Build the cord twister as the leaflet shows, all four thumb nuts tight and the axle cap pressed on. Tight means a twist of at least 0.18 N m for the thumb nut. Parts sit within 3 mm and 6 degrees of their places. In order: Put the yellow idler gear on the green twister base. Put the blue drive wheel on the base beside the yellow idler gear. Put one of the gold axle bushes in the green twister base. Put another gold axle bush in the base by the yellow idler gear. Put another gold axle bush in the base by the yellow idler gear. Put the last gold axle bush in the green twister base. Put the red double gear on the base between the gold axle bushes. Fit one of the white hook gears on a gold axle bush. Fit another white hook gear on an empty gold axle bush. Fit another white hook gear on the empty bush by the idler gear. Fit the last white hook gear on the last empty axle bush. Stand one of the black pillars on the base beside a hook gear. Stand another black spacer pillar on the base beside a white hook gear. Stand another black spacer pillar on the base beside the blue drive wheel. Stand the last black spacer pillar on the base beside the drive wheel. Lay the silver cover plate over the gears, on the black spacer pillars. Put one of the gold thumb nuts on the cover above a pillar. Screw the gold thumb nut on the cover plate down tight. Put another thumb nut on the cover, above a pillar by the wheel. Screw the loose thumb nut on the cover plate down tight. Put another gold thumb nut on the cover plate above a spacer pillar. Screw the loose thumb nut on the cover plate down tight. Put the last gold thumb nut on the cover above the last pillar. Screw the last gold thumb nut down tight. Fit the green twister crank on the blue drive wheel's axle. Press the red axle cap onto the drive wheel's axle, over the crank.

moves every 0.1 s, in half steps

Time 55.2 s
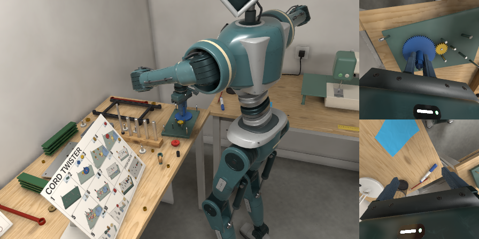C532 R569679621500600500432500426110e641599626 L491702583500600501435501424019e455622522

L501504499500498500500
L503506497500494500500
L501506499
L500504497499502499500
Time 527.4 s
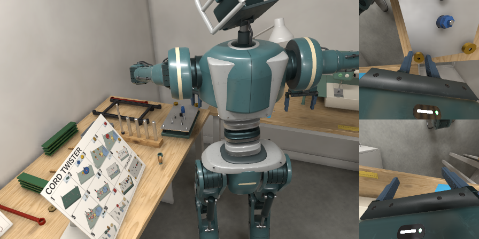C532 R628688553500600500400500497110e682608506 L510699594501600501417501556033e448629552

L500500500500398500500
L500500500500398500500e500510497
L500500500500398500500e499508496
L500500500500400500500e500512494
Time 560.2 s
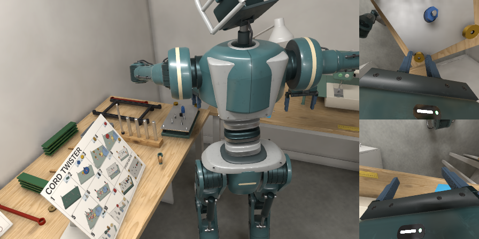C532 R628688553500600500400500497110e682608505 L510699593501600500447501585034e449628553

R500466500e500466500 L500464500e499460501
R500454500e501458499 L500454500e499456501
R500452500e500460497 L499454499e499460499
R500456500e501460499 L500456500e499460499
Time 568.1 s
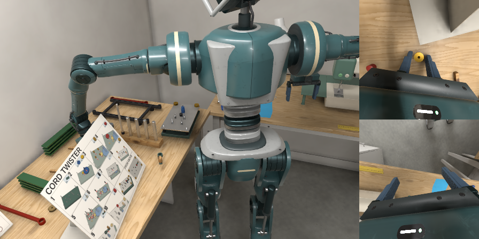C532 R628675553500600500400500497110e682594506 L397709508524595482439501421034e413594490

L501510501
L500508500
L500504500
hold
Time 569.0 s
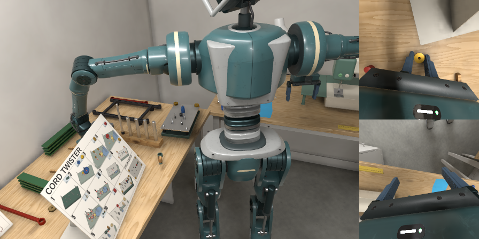C532 R628675553500600500400500497110e682594506 L397711508524595482439501421026e413595491

L500500500500500500496
hold
hold
hold
L500500500500500500496
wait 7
L500492500
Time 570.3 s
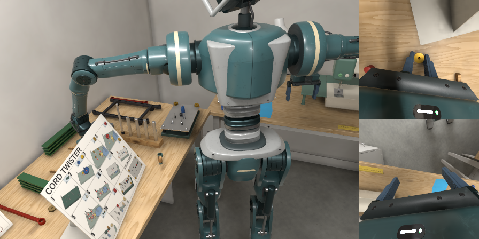C532 R628675553500600500400500497110e682594506 L397711508524595482439501421025e413596491

L500482500
L497470503
L495462507
L487456518
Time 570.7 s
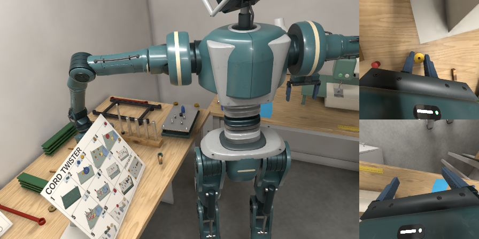C532 R628675553500600500400500497110e682594506 L396704509524595482439501421025e413591488

L477454532
L466460545
L460468554
L458474558
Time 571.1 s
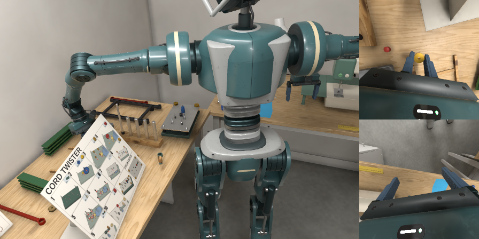C532 R628675553500600500400500497110e682594506 L388695519525595482439501420025e413591489

L458478561
L469482564500502500500
L483484570500506500500
L500488574500508500500
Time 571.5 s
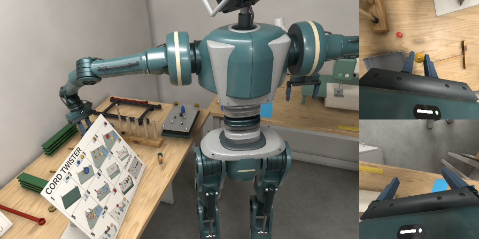C532 R628675553500600500400500497110e682594506 L383691534524595482437501422025e413599498

L515492576500510500500
L525494572500510500500
L530494571501510501500e508510541
L531494572501512501500e511508544
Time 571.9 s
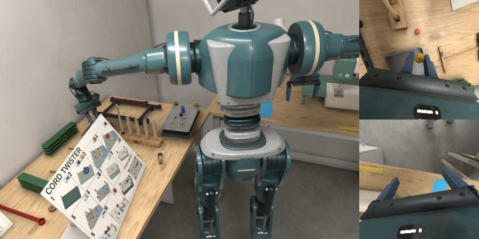C532 R628674553500600500400500497110e682594506 L388690550523595480431501427025e415603507

L531494572500512500500
L531494569500510500500
L528492569500510500500
L528492569500512500500
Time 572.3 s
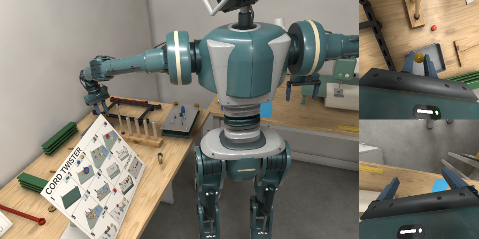C532 R628675553500600500400500497110e682594506 L395688566521595478425501433025e419606518

L531494569500512500500
L533494568500512500500
L536492562500512500500
L552492547501514501500
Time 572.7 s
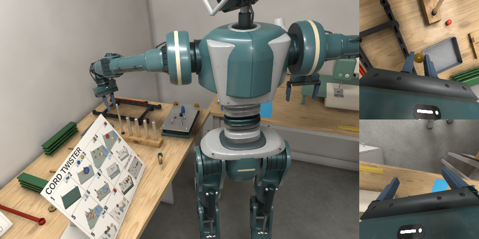C532 R628675553500600500400500497110e682594506 L403687580519595476419501441025e426609531

L563496527501516501500
L568498503500514500500e483484478
L570498485499512499500e477480469
L573498476500514497500
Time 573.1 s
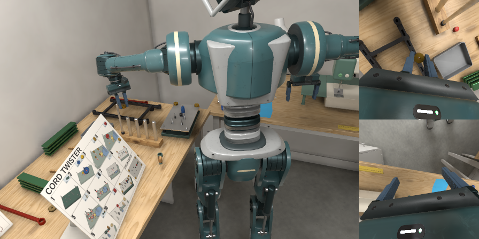C532 R628675553500600500400500497110e682594506 L418686580515595474413500450025e423606527

L572498475501512499500
L573500473500512500500
L573502473499512499500
L573502473499514499500
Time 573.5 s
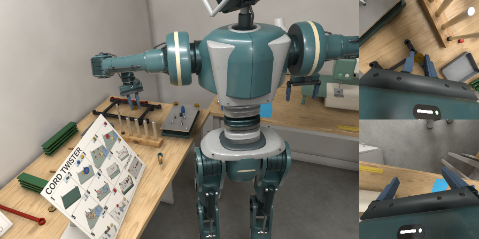C532 R628675553500600500400500497110e682594505 L435686574513595473409501459025e420605521

L573502473499514499500
L570502473500512500500
L569500472500510500500
L567502466499508499500
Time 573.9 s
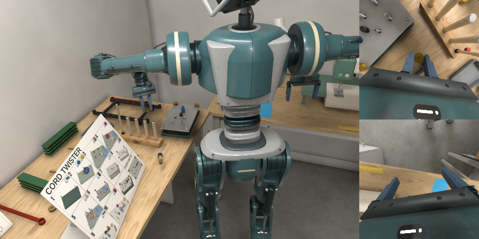C532 R628675553500600500400500497110e682594505 L450687568510595472405500467025e419605519

L563506459499506499500
L553508457
L544506457e496494490
L537508458
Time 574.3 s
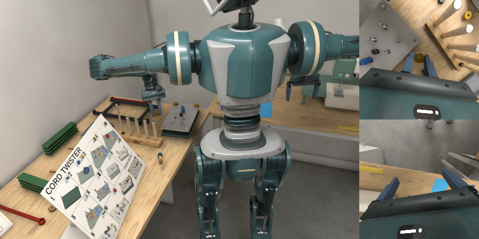C532 R628674553500600500400500497110e682594506 L461688558510595471405501469025e419605517

L533510465
L527512470
L522512477
L516514482
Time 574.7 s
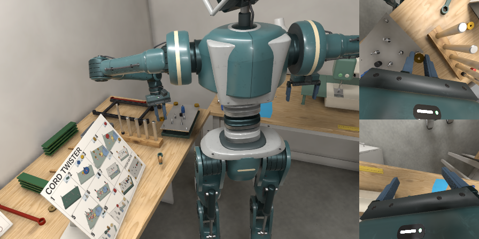C532 R628675553500600500400500497110e682594506 L467691552510595471405501469025e418606516

L513514488
L506514495
L501510499
L500506500
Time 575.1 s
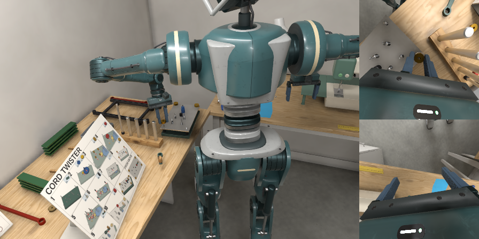C532 R628675553500600500400500497110e682594506 L468694551510595471405501469025e419607517

hold
hold
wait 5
L499502501
L497504500
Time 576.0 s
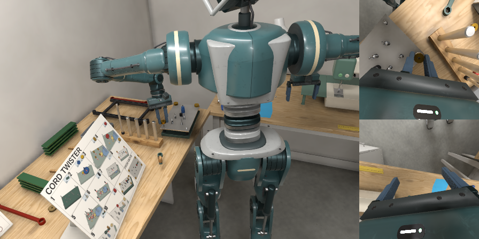C532 R628675553500600500400500497110e682594506 L468694551510595471405501469025e419607517

L497506500
L499506501
L500506500
L500506500
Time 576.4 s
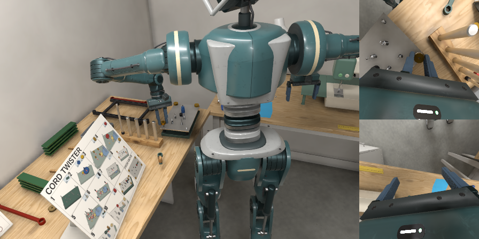C532 R628675553500600500400500497110e682594506 L468695551510595471405501469025e419607517

L501506501
hold
L500500500
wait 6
L501500499
hold
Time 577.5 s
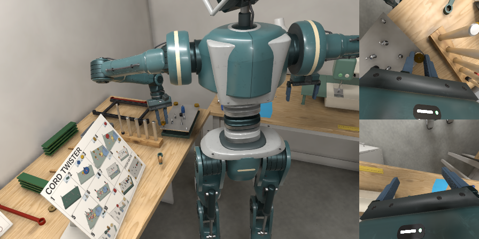C532 R628675553500600500400500497110e682594506 L468696551510595471405501469025e419608517

L501500499
L501502499
hold
L500504500
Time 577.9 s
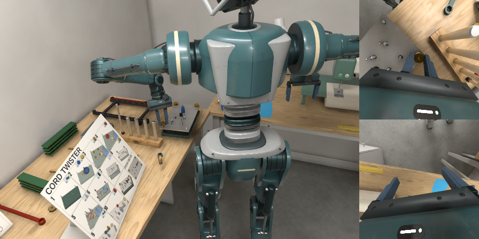C532 R628675553500600500400500497110e682594506 L468696551510595471405501469025e419608517

L500506500
L499506499
L497506500
L499508501
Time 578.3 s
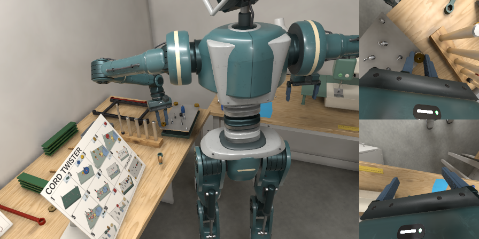C532 R628675553500600500400500497110e682594506 L468697551510595471405501469025e419608517

L500508500
L500500500
hold
hold
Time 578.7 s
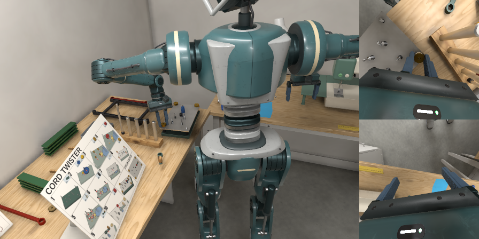C532 R628675553500600500400500497110e682594506 L468698551510595471405501469025e420609517

hold
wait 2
L500500500500500500515
L499500499500500500508
hold
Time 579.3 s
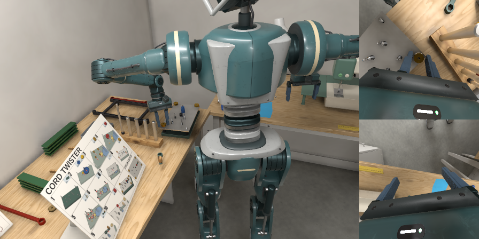C532 R628675553500600500400500497110e682594506 L468698550510595471405501469033e419609517

L500500500
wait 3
L500500500503496500500
L501500501504490502500
L501500501504484502500
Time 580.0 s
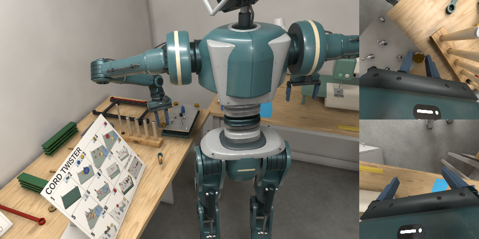C532 R628675553500600500400500497110e682594506 L468698551511596473406501466033e419608516

L499500501504482502500
L499500501506480503500
L500500500506478503500
L500500500506476503500
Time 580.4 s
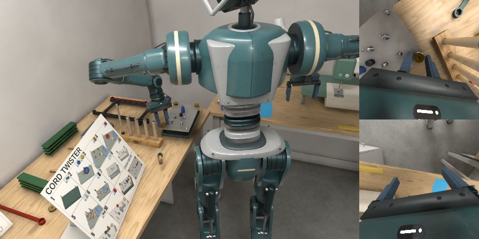C532 R628675553500600500400500497110e682594506 L468698551512597479412501452033e418607514

L501500501506476503500
L501500501507474505500
L500500503507474505500
L499500501507472505500
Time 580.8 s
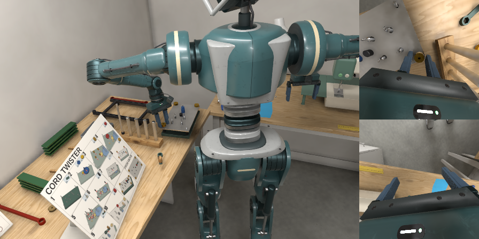C532 R628675553500600500400500497110e682594506 L468698551513598486424501435033e417606511

L500502500505472506500
L500502500507472507500
L499500501507472507500
L499500501505472506500
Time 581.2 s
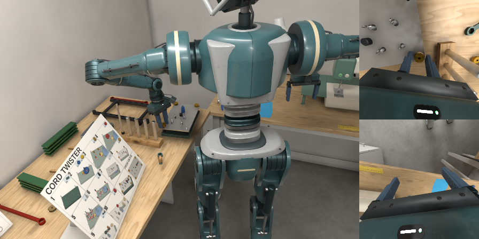C532 R628675553500600500400500497110e682594506 L468698551510599493439501420033e416606509

L500500500504472507500
L500500500504474507500
L499502501504474507500
L499502499503476506500
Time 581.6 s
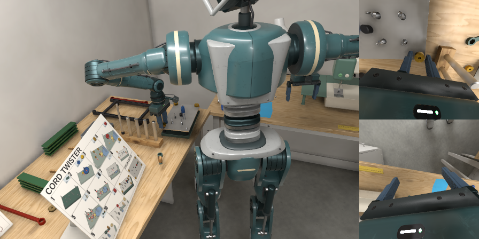C532 R628675553500600500400500497110e682594506 L467698552506600498457501410033e416606508

L500500500503478506500
L499500501503478506500
L500500500503480506500
L500500500501482504500
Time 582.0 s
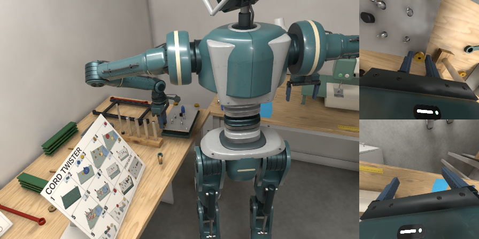C532 R628675553500600500400500497110e682594506 L467698552502600500471501404033e416607508

L500500500501486504500
L500500500500492503500
hold
hold
